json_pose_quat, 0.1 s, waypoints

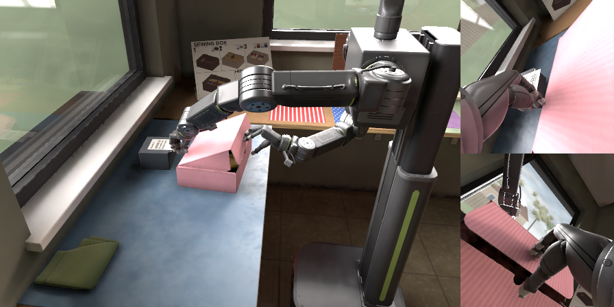R 436 -6 126, 93 -4 -37, 37 -2 93, 50, tips 8 -18 100, 18 44 106, 3 46 105, -10 45 102, -23 41 92. L 649 46 95, 6 -7 -100, -63 77 -9, 0, tips 11 -56 95, 17 -35 103, 3 -39 102, -10 -42 102, -23 -44 91. Base. Camera 295 1093 753, 15 -84 -52, -98 -17 -1
{"right": {"position": [0.436, -0.006, 0.126], "rotation": [0.405, 0.598, 0.571, 0.390], "gripper": 0.050, "thumb": [0.008, -0.018, 0.100], "index": [0.018, 0.044, 0.106], "middle": [0.003, 0.046, 0.105], "ring": [-0.010, 0.045, 0.102], "little": [-0.023, 0.041, 0.092]}, "left": {"position": [0.649, 0.046, 0.095], "rotation": [0.017, -0.333, 0.942, -0.041], "gripper": 0.000, "thumb": [0.011, -0.056, 0.095], "index": [0.017, -0.035, 0.103], "middle": [0.003, -0.039, 0.102], "ring": [-0.010, -0.042, 0.102], "little": [-0.023, -0.044, 0.091]}, "base": [0.000, 0.000, 0.000]}

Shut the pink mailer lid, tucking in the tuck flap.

{"right": {"position": [0.438, -0.006, 0.124], "rotation": [0.407, 0.596, 0.571, 0.392], "middle": [0.003, 0.048, 0.107], "little": [-0.023, 0.041, 0.091]}, "left": {"position": [0.648, 0.046, 0.091], "rotation": [0.015, -0.334, 0.942, -0.042], "gripper": 0.001, "thumb": [0.017, -0.070, 0.085], "index": [0.015, -0.022, 0.095], "middle": [0.004, -0.036, 0.100]}, "base": [0.000, 0.000, -0.001]}
